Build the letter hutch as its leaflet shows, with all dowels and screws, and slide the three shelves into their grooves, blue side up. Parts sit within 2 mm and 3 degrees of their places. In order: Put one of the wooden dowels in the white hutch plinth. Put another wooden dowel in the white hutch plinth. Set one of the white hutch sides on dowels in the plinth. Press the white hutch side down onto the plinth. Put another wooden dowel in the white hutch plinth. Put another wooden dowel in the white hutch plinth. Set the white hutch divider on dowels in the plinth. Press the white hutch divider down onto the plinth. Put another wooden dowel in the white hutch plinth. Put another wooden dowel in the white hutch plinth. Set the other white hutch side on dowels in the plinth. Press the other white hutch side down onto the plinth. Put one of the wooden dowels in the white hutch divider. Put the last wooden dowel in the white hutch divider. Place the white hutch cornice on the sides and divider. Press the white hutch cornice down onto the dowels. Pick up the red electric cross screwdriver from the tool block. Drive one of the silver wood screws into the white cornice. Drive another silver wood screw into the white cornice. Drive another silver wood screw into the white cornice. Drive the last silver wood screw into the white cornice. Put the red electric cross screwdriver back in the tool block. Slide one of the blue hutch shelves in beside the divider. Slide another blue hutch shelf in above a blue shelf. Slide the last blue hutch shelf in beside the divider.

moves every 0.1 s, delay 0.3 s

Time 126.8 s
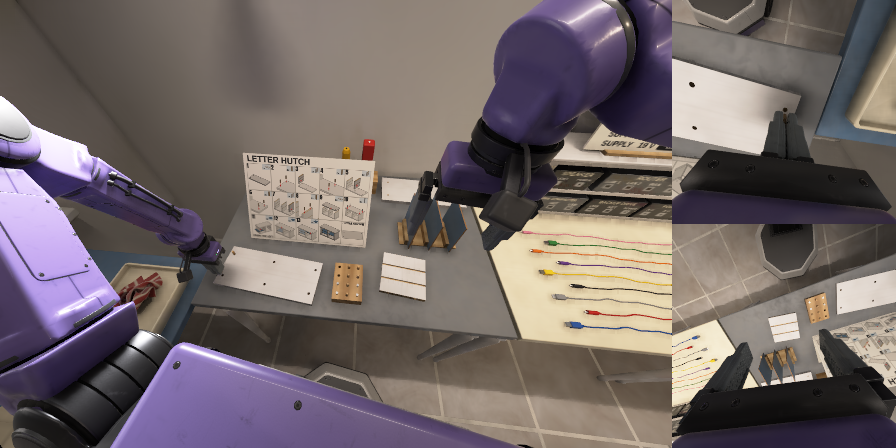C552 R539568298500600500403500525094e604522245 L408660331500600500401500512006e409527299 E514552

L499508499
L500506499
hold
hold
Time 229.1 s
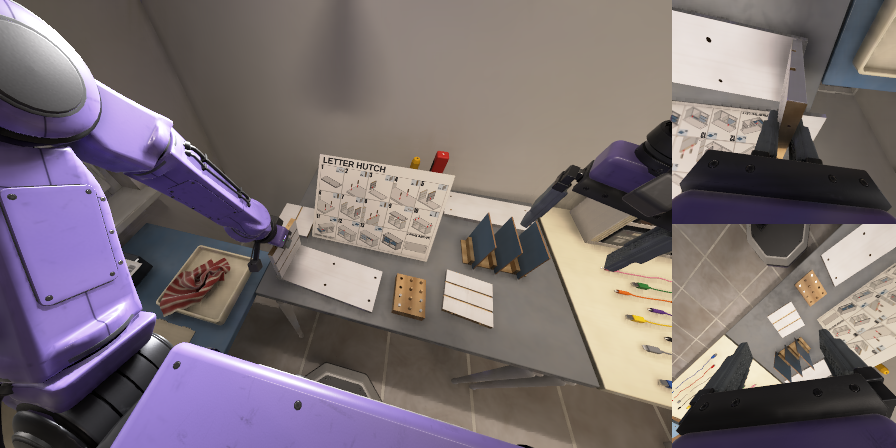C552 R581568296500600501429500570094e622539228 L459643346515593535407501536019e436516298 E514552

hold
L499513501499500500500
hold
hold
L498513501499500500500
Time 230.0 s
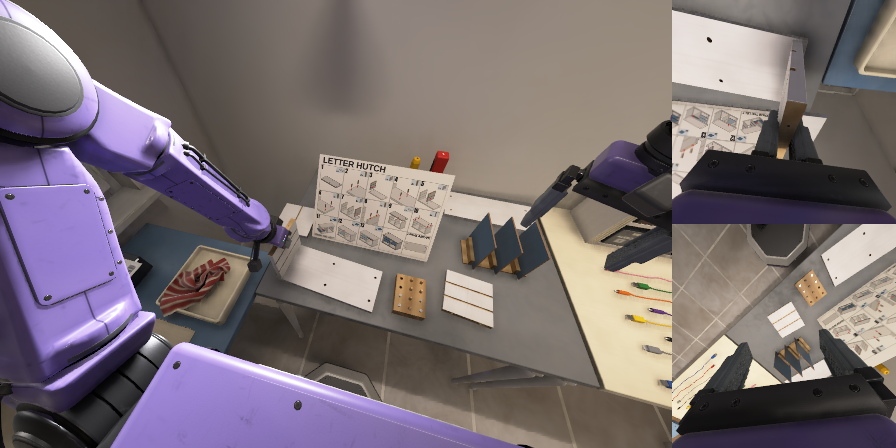C552 R581569296500600501429500570094e622539228 L459643345515592535407501536019e435516298 E514552

hold
hold
hold
hold
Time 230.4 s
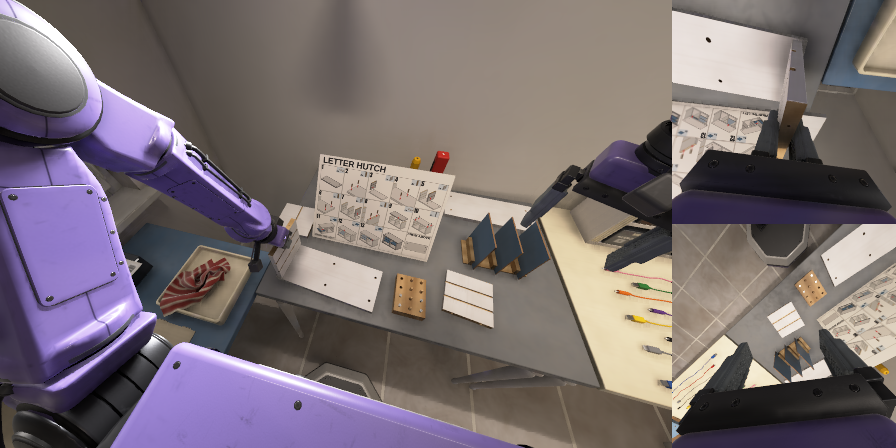C552 R581568296500600501429500570094e622539228 L460643345514592535407501536019e437516297 E514552

hold
L498513501498500499500
hold
L499512501
hold
L499513501498500499500
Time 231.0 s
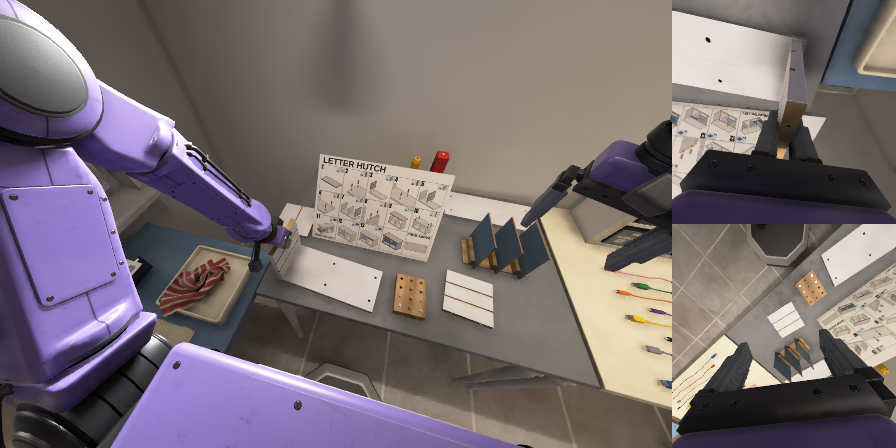C552 R581568296500600501429500570094e622539228 L459643345514592535407501536019e436516298 E514552

hold
hold
hold
hold
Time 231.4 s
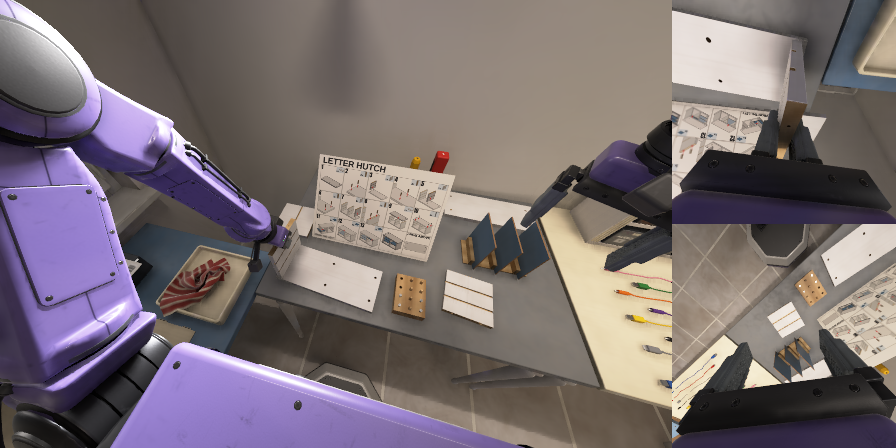C552 R581568296500600501429500570094e622539228 L459643346515593535407501536019e436516298 E514552

hold
L499513501499500500500
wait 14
L499505502
L499509501
L499508500
L499507500
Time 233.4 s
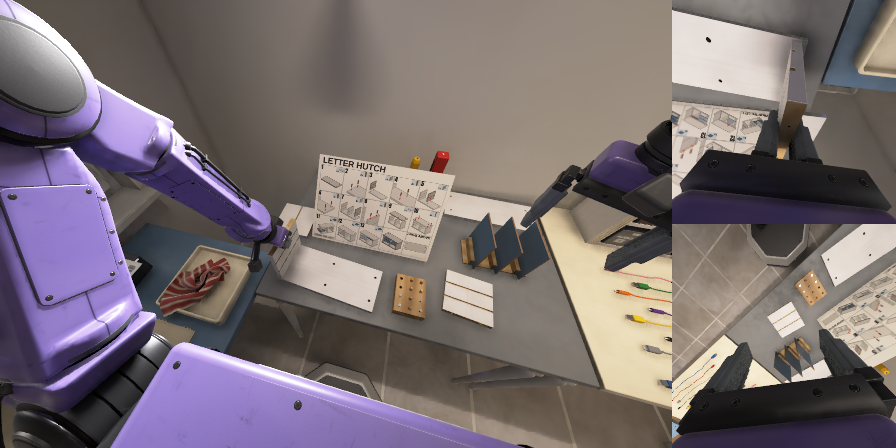C552 R581568296500600501429500570094e622539228 L459643345514592535407501536019e436516298 E514552

L499506500
L499504500
L499503500
L499502501498500500515
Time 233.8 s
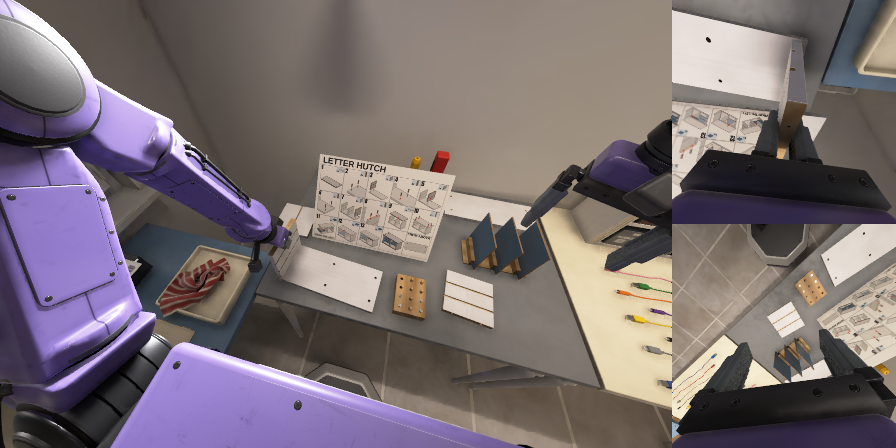C552 R581568296500600500429500570094e622539227 L460643345514592535407501536019e436516297 E514552

L499502501498500500509
hold
hold
hold
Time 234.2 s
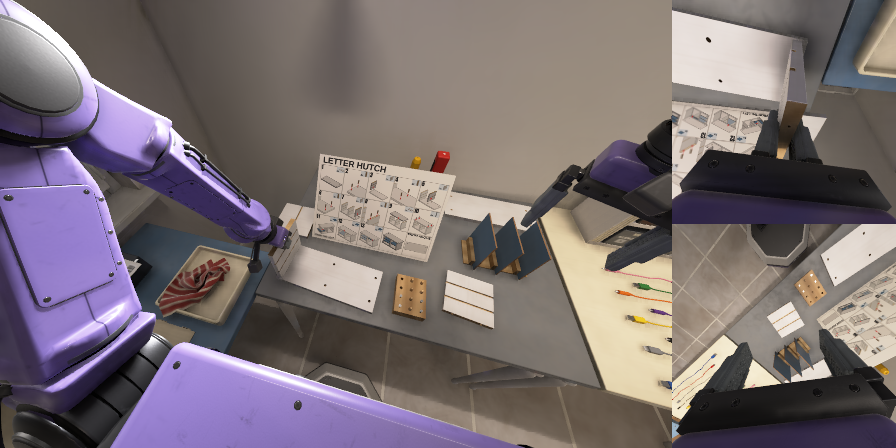C552 R581568296500600500429500570094e622538227 L460643344515593534407501536034e437516296 E514552

hold
hold
hold
L501497500
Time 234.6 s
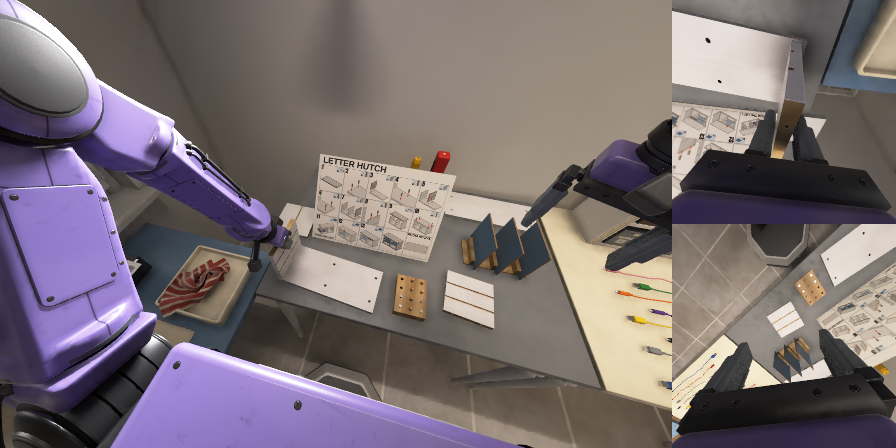C552 R581568296500600500429500570094e622538227 L460644345515593533407502536028e437516296 E514552

L501491500501500500500
L501483499
L500477498501500500503
L499474496499500501500
L498475494497500502485
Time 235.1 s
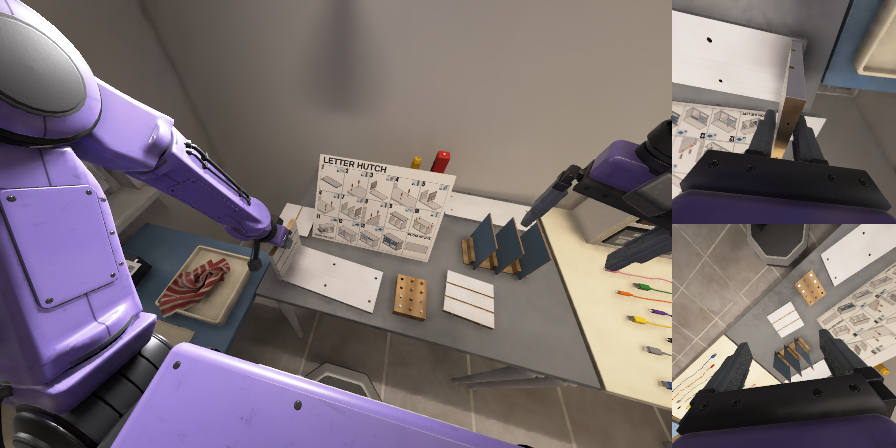C552 R581568296500600500429500570094e622538226 L460642344515593534407502536028e438514293 E514552

L496484488491500504500
L494493483486500505493
L493498480483500507500
L493498480482500507492
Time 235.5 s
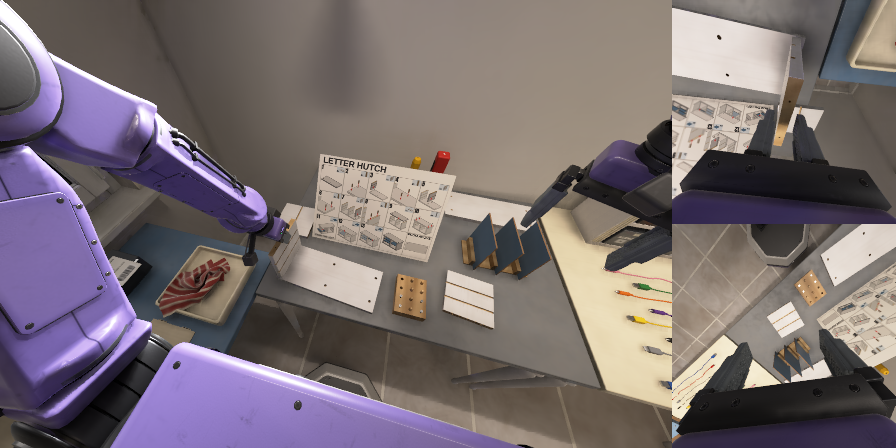C552 R581568296500600500429500570094e622538227 L459632343513594532407501536016e445508283 E514552

L492499480483500507500
L493501483484500506500
L495505488
L498507494495500502500
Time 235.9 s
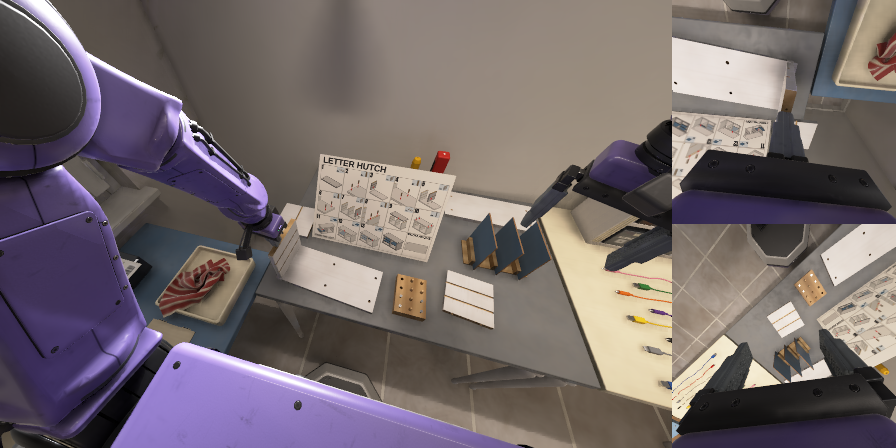C552 R581568296500600500429500570094e622538227 L457631336505599512407500536000e456509280 E514552

hold
hold
hold
hold
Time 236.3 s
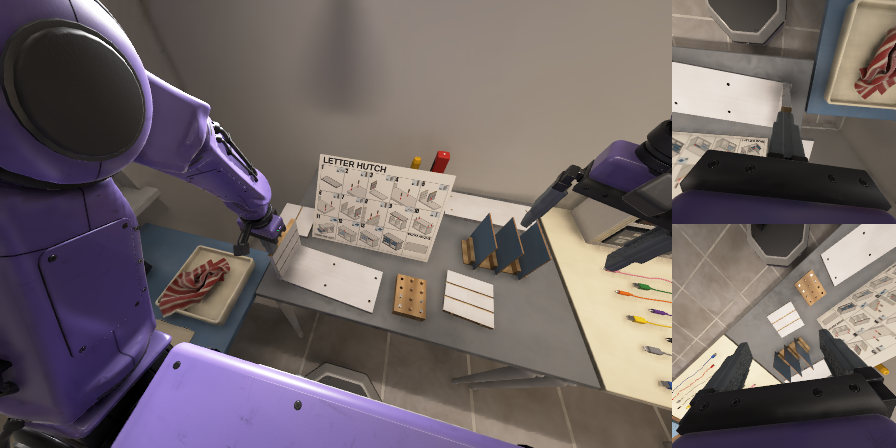C552 R581568296500600500429500570094e622539227 L455632332501600501407500536000e459510281 E514552

L500501500
L499503501
L499504501
hold
L500503500
